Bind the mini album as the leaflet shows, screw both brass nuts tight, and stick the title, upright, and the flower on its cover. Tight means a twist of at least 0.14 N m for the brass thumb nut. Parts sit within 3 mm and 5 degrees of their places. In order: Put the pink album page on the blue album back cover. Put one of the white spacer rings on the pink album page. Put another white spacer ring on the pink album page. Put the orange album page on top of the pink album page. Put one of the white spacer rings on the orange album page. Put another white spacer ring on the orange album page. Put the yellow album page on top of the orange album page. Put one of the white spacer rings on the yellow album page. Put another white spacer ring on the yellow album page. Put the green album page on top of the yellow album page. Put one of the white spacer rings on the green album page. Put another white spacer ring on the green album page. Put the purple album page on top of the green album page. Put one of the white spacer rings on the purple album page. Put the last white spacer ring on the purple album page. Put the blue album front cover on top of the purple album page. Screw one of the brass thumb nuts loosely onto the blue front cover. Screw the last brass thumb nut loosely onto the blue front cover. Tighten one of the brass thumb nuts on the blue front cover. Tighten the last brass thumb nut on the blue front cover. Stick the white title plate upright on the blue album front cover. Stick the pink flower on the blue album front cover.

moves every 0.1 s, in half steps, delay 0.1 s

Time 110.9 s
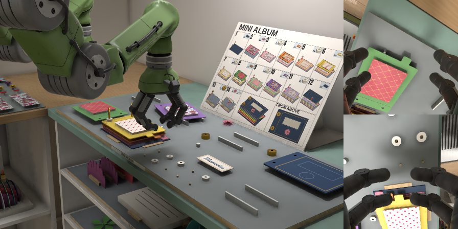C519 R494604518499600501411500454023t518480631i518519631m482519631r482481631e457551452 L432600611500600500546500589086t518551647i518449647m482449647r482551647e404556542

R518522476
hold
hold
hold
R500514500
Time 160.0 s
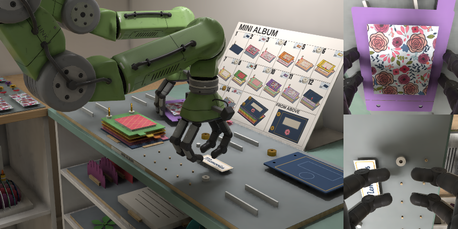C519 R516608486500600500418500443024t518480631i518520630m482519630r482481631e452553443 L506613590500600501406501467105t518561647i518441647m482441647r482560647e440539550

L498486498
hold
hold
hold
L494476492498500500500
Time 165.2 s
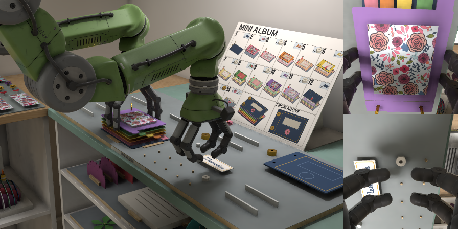C519 R516608486500600500418500443024t518480631i518520630m482519630r482481631e453553443 L475608551501600496419499442110t518564647i518438647m482438647r482563647e402547526

Li500494500m500493500r500506500
hold
Lt500501500i500498500
hold
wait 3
L498494498
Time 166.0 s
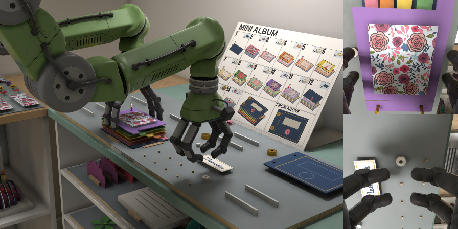C519 R516608486500600500418500443024t518480631i518520630m482519630r482481631e453553443 L475608551502600496419499442122t518569647i518431647m482431647r482569646e402547526

L498474498
L496452504500504500500
L488442526500516500500
L480444552502530500500
L471464580502544500500
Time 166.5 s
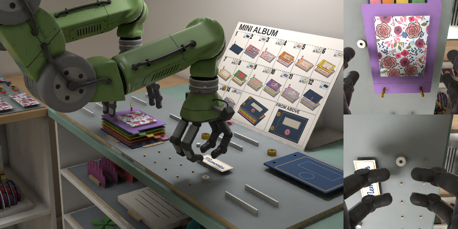C519 R516607486500600500418500443024t518480631i518520630m482519630r482481631e453553443 L474599555502600496414500449122t518569647i518431647m482431647r482569647e402544526

L465486600502556500500
Re500498500 L461500608502560500500e520518528
L459500610504562500500
L459500610504562500500
L459498610504562498500
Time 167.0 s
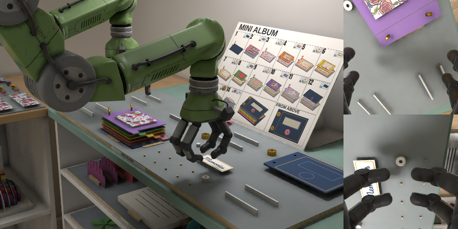C519 R516608486500600500418500443024t518480631i518520630m482519630r482481631e453553443 L465596581501600497400501498122t518569647i518431647m482431647r482569647e406546532

L461500608504562500500
L461498610504562500500
L461498610504562500500
L461500610506562500500
L461506608506556500500
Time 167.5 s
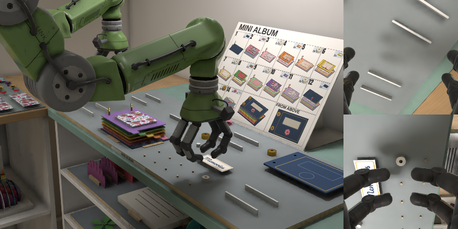C519 R516607486500600500418500443024t518480631i518520630m482519630r482481631e453553443 L455596610500600498415502552122t518569647i518431647m482431647r482569647e412547547

L461512604504548500500
L469518586504530500500
L478518562
L488512532
L496502510
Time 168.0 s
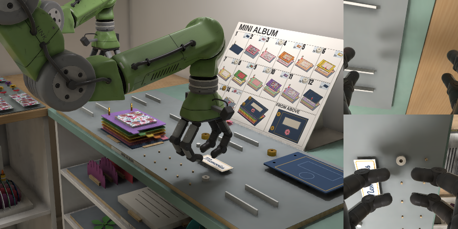C519 R516607487500600500418500443024t518480631i518520630m482519630r482481631e453553443 L447600633500600499433501574122t518569647i518431647m482431647r482569647e414544563

hold
hold
hold
hold
L502500496
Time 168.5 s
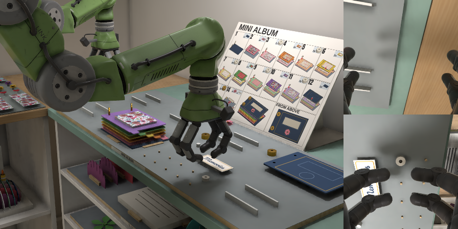C519 R516607486500600500418500443024t518480631i518520630m482519630r482481631e453553443 L447600633500600500433500574122t518569647i518431647m482431647r482569647e414544564

L502498496
hold
hold
hold
R498516498
R498532498
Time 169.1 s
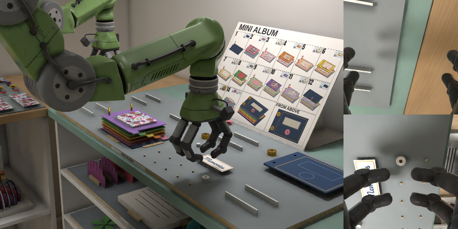C519 R516607486500600500418500443024t518480631i518520630m482519630r482481631e453553443 L447600633500600500433500574122t518569647i518431647m482431647r482569647e414544564

R500536498
R500534498
R500532498
R500526498
R498514498
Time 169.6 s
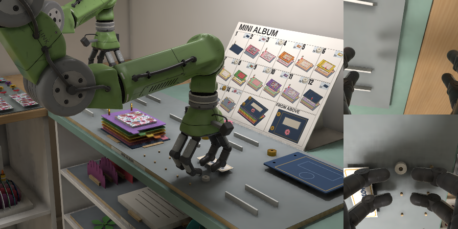C519 R516616487500600500418500443024t518480631i518520630m482519630r482481631e452555443 L447600633500600500433500574122t518569647i518431647m482431647r482569647e414544564

hold
hold
hold
hold
Rt500506500i500495500m500495500r500505500
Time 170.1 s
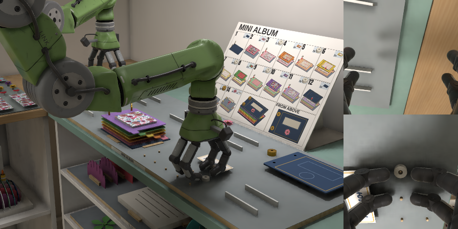C519 R516618487500600500418500443024t518480631i518520630m482519630r482481631e452555443 L447600633500600500433500574122t518569647i518431647m482431647r482569647e414544564

hold
Rm500495500r500505500
Rt500503500i500495500m500495500r500505500
Rt500502500i500495500m500495500r500505500
Rt500503500m500495500r500505500
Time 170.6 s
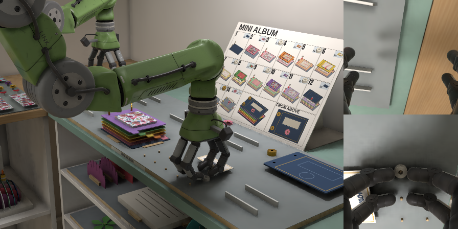C519 R516618487500600500418500443013t518486631i518515630m482514631r482486631e452555443 L447600633500600500433500574122t518569647i518431647m482431647r482569647e414544564

Rt500499500i500500501m500495500r500505500
Ri500500499m500495500r500505500
Ri500500499m500495500r500505500
Rt500502499i500497499m500499499r500501499
Rt500505498i500494498m500497497r500504497
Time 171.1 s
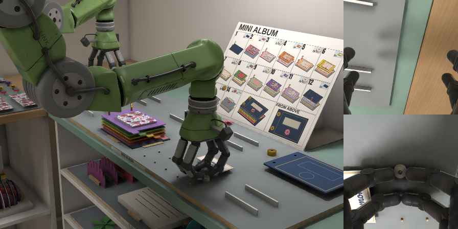C519 R516618486500600500418500443011t518486631i518513630m482507631r482493631e452555443 L447600633500600500433500574122t518569647i518431647m482431647r482569647e414544564

Rt500503499i500495500m500497499r500503499
Ri500497499m500497499r500503499
R500494498t500505497i500494496m500494497r500506497
R500484498i500493495m500493496r500507496
R500470498t500506497r500507496
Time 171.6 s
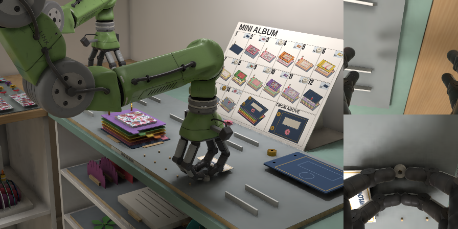C519 R516618486500600500418500443010t518487631i518513631m482506630r482494631e452555443 L447600633500600500433500574122t518569647i518431647m482431647r482569647e414544564

R498454498
R498436500
R496422502
R484428518
R462448546
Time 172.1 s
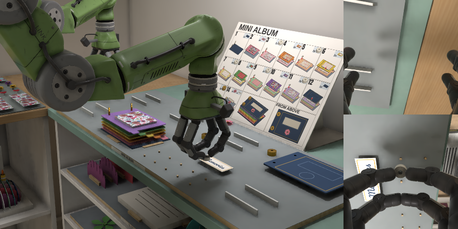C519 R515604487500600500418501443010t518487631i518513631m482506630r482494630e452552443 L447600633500600500433500574122t518569647i518431647m482431647r482569647e414544564

R444470570
R435488580
R431498584
R431500586
R431500586
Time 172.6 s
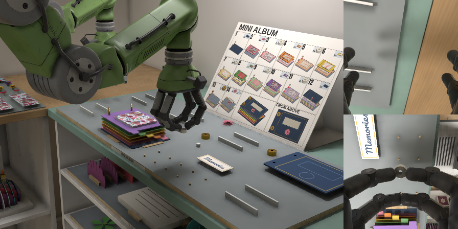C519 R502597504501600499418500443010t518487631i518513631m482506630r482494630e455551445 L447600633500600500433500574122t518569647i518431647m482431647r482569647e415544564

R429500586
R429500586
R431500586
R431500586
R431498584
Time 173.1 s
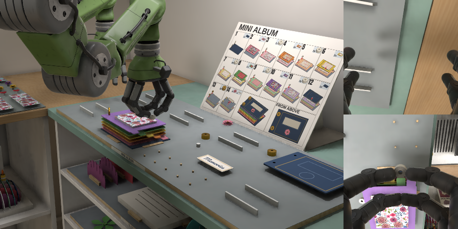C519 R484597527501600499418500443010t518487631i518513631m482506630r482494630e458551457 L447600633500600500433500574122t518569647i518431647m482431647r482569647e414544564

R429498584
R429498586
R431498586
R431498586
R435500580
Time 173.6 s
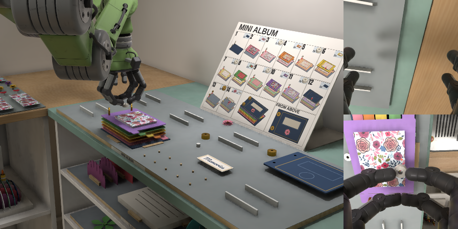C519 R466597550501600499418500443010t518487631i518513631m482506630r482494630e457549476 L447600633500600500433500574122t518569647i518431647m482431647r482569647e414545563

R444498570
R462498548
R482498520
hold
hold
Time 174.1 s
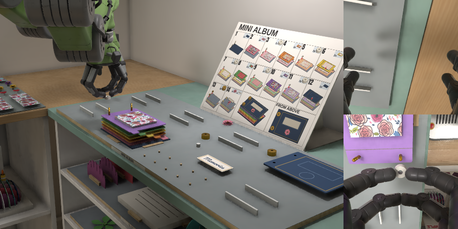C519 R454597566500600499418500443010t518487631i518513631m482506630r482494630e453544489 L447600634500600500433500574122t518569647i518431647m482431647r482569647e414545563

hold
hold
R502510494
R506520490
R506524490
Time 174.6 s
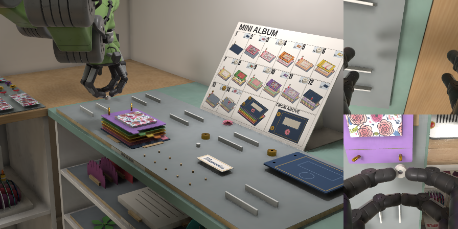C519 R454598565500600500418500443010t518487631i518513631m482506630r482494630e453545489 L447600633500600500433500574122t518569647i518431647m482431647r482569647e414545563

R502520492
R500516496
R500514496
R500514498
R500512498
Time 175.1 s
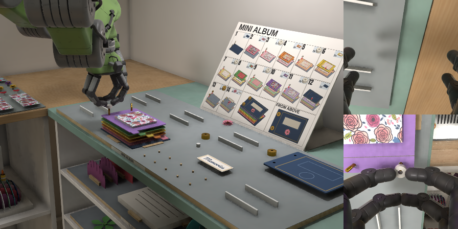C519 R455603564500600500418500443010t518487631i518513631m482506630r482494630e454547487 L447600633500600500433500574122t518569647i518431647m482431647r482569647e414545563

R500506498
hold
hold
R500506498
R500512498
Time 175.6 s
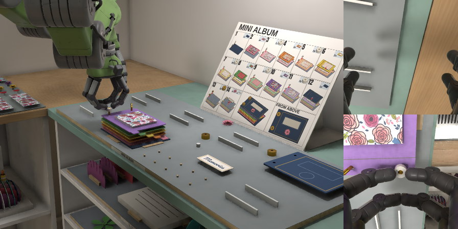C519 R455605564500600500418500443010t518487631i518513631m482506630r482494630e454547487 L447600633500600500433500574122t518569647i518431647m482431647r482569647e414545563

R500512498
R498510496
hold
hold
R500498498
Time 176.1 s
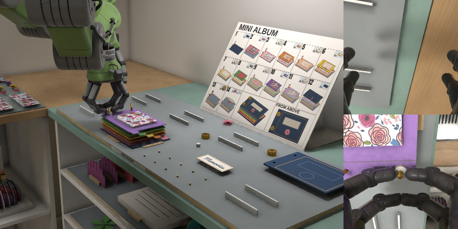C519 R455608564500600500418500443010t518488631i518513631m482506630r482494630e454548487 L447600633500600500433500574122t518569647i518431647m482431647r482569647e414545563

hold
Rt500504498i500494497m500495498r500505498
Rt500501499i500498499m500498499r500502499
Rt500499500i500501500m500501500r500499500
Rt500498500i500502500m500501500r500499500
Rt500498500i500503500m500502500r500498500
Rt500495500i500505500m500508500r500492500
Rt500493500i500508500m500512500r500488500
Rt500495499i500505500
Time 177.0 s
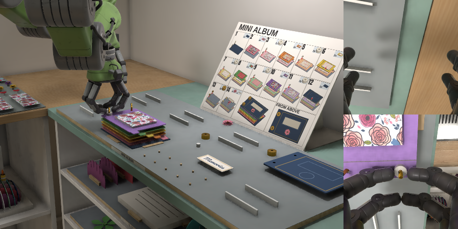C519 R455608564500600500418500443015t518485631i518516631m482509630r482491631e454548487 L447600633500600500433500574122t518569647i518431647m482431647r482569647e414545563

Rt500498499i500501500
Ri500499500
hold
hold
R500496498
R500476498
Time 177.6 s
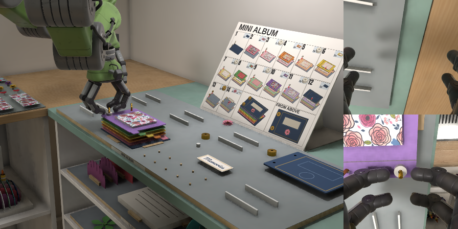C519 R455608564500600500418500443023t518480630i518520631m482520631r482481631e454548487 L447600633500600500433500574122t518569647i518431647m482431647r482569647e414545563

R504456496500504500500
R518456496500520500500
R532470498500540500500
R546484498500558500500
R552494496500570500500
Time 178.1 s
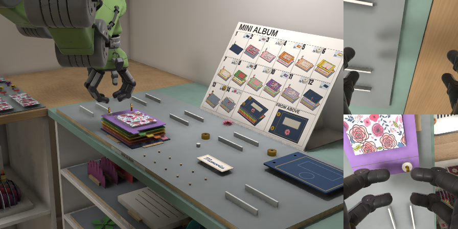C519 R460600564500600500408500461023t518480630i518520631m482520631r482481631e455546487 L447600633500600500433500574122t518569647i518431647m482431647r482569647e414545563

R556498496500574500500
R556496498500574500500
R556498496498574500500
R556498496500574498500
R554500496500574498500
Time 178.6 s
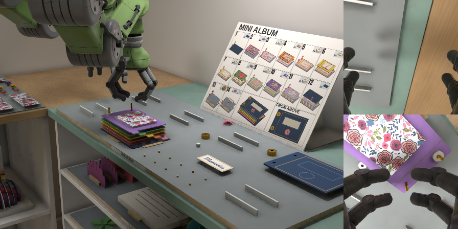C519 R475599564500600500404500527023t518480630i518520631m482520631r482481631e461546488 L447600633500600500433500574122t518569647i518431647m482431647r482569647e414545563

R554500496500572500500
R556502496500560500500
R560502496500546500500
R560504496500526500500
R554504496502510498500
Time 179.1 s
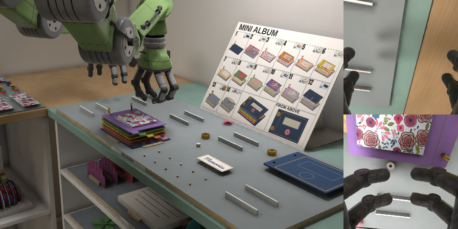C519 R490600564499600499431500573023t518480630i518520631m482520631r482481631e467545490 L447600633500600500433500574122t518569647i518431647m482431647r482569647e414545563

R532502496
hold
R500498496
R498498496500500500500
R500502498
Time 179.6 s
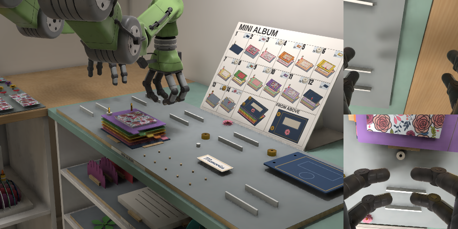C519 R496601564500600500433500574023t518480630i518520631m482520631r482481631e470545491 L447600633500600500433500574122t518569647i518431647m482431647r482569647e414545563

R500516498
R500534496
R498546496
R498550496
R498546498
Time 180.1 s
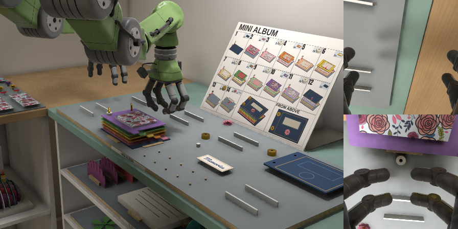C519 R496609563500600499433500574023t518480630i518520631m482520631r482481631e470546491 L447600633500600500433500574122t518569647i518431647m482431647r482569647e414545563

R498540498
R498532496
R500526496
R500514498
hold
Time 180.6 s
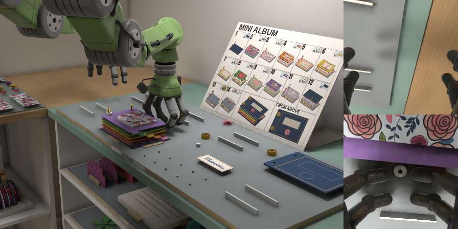C519 R496618564500600500433500574023t518480630i518520631m482520631r482481631e470546491 L447600633500600500433500574122t518569647i518431647m482431647r482569647e414545563

hold
R500498496
hold
hold
hold
R500498496
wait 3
Rt500506500i500495500m500495500r500505500
hold
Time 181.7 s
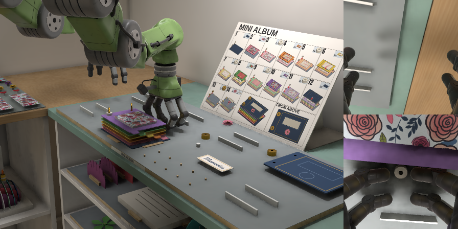C519 R496618563500600500433500574023t518480630i518519631m482520631r482481631e470547491 L447600633500600500433500574122t518569647i518431647m482431647r482569647e414545563

Ri500495500m500495500r500505500
Rt500503500i500495500m500495500r500505500
Rt500502500i500495500m500495500r500505500
Rt500502500i500495500m500495500r500505500
Rt500498500i500500499m500495500r500505500
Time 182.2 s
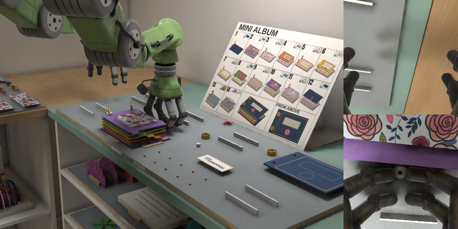C519 R496618563500600500433500574010t518487631i518513631m482512631r482488631e470547491 L447600633500600500433500574122t518569647i518431647m482431647r482569647e414545563

Ri500500499m500495500r500505500
Rm500495500r500505500
Rt500502499i500498499m500499499r500501499
Rt500505498i500494498m500497497r500504497
Rt500506500i500495500m500497499r500503499
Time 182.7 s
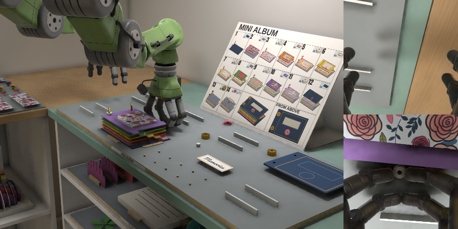C519 R496618563500600500433500574010t518486630i518512630m482507631r482493631e470547491 L447600633500600500433500574122t518569647i518431647m482431647r482569647e414545563

Rt500501500i500499500m500499500r500501500
R500494498t500503498i500496497m500496498r500504498
R500486496t500504497i500493495m500494496r500506496
R500472498
R498460498t500505497m500494497r500507496
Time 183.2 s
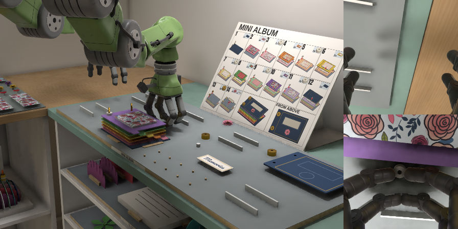C519 R496616563500600500433500574009t518487631i518512630m482506630r482494630e470547491 L447600633500600500433500574122t518569647i518431647m482431647r482569647e414545563

R500446498
R498432496r500506497
R488428504
R468436516
R448454530
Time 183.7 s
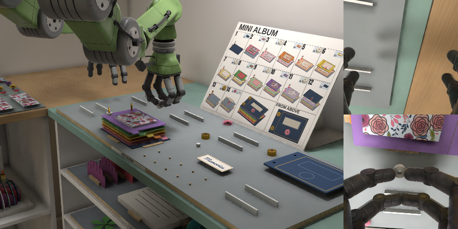C519 R494601564500600500433500574009t518487631i518512631m482506630r482494630e469545490 L447600633500600500433500574122t518569647i518431647m482431647r482569647e414545563

R430476540
R426492540
R438498534
R462498520
R484498506
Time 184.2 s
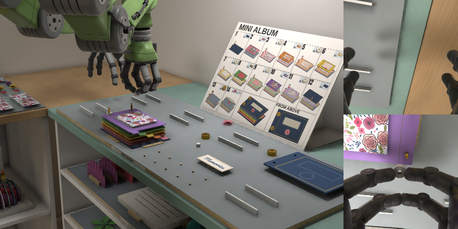C519 R478597574500600499433501574009t518487631i518512630m482506630r482494630e464541498 L447600634500600500433500574122t518569647i518431647m482431647r482569647e414545563

hold
hold
hold
R494510494
R490520492
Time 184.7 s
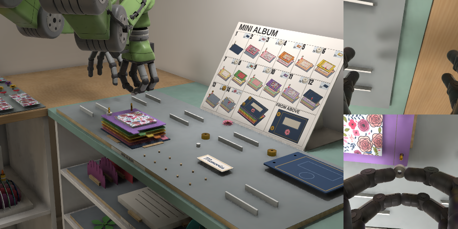C519 R477597574500600500433500574009t518487631i518512630m482506630r482494630e463540499 L447600633500600500433500574122t518569647i518431647m482431647r482569647e414545563

R490524492
R494520494
R498516494
R500514496
R500512498
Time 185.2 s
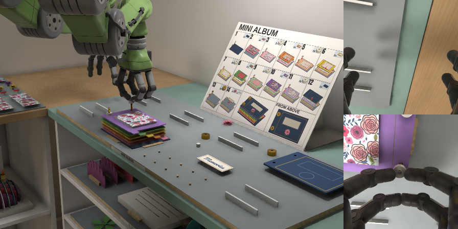C519 R475603573500600500433500574008t518487630i518512630m482506630r482494630e462542497 L447600633500600500433500574122t518569647i518431647m482431647r482569647e414545563

R500512498
hold
hold
hold
hold
R500506496
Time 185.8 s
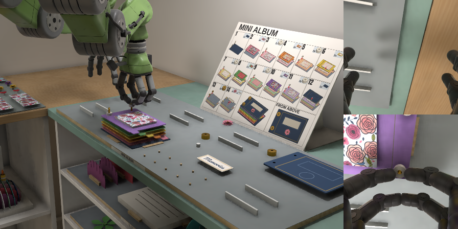C519 R475605574500600500433500574009t518487630i518512630m482506630r482494630e462543497 L447600633500600500433500574122t518569647i518431647m482431647r482569647e414545563

R500512496
R500512498
R500510498
hold
hold
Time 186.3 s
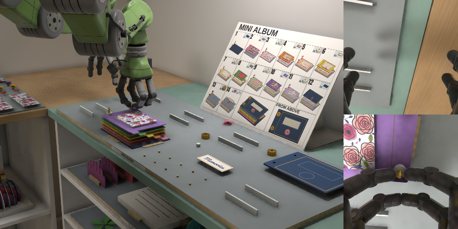C519 R475608573500600500433500574009t518487630i518512630m482506630r482494630e462543497 L447600633500600500433500574122t518569647i518431647m482431647r482569647e414545563

hold
Rt500502499i500496499m500497499r500503499
Rt500501500i500499500m500499500r500501500
Rt500499500i500501500m500501500r500499500
Rt500498500i500502500m500502500r500498500
Rt500497499i500503499m500502499r500498499
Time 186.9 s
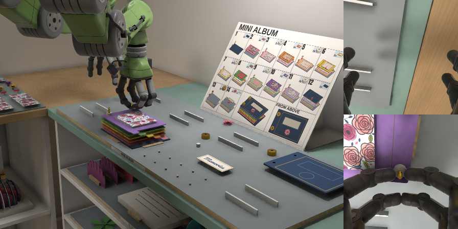C519 R475608574500600500433500574009t518487631i518512631m482507631r482494631e462543497 L447600633500600500433500574122t518569647i518431647m482431647r482569647e414545563

Rt500494500i500506500m500509500r500490500
Rt500494500i500507500m500511500r500488500
Rt500496500i500505500
Rt500499500
hold
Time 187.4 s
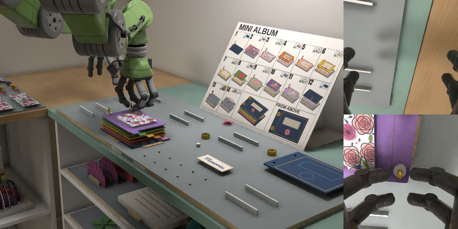C519 R475608574500600500433500574023t518480630i518519631m482517630r482483631e462543497 L447600633500600500433500574122t518569647i518431647m482431647r482569647e414545563

hold
hold
R500486496
R500462496
R518452482500492500500
R548462454500478500500
